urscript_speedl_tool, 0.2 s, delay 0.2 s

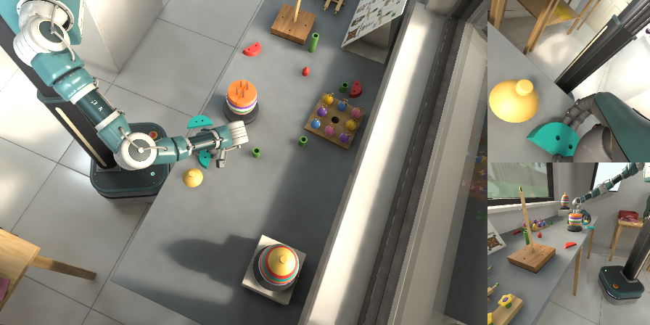R -95 1243 539, -1 100 1, -96 -1 27, 41, tips 16 18 125, 24 74 125, 6 74 125, -10 42 59, -22 41 53. Base. Camera 2061, 3 93 38, 100 -4 0

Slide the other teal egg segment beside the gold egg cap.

speedl(in_tool([-0.012, 0.079, -0.004, 0.00, 0.01, -0.54]), a=5)
rq_move(186)
set_thumb([0.000, 0.000, 0.000])
set_index([0.000, 0.000, 0.000])
set_middle([0.000, 0.000, 0.000])
set_ring([0.000, 0.000, 0.000])
set_little([0.000, 0.000, 0.000])
set_base([0.000, 0.000, 0.00])
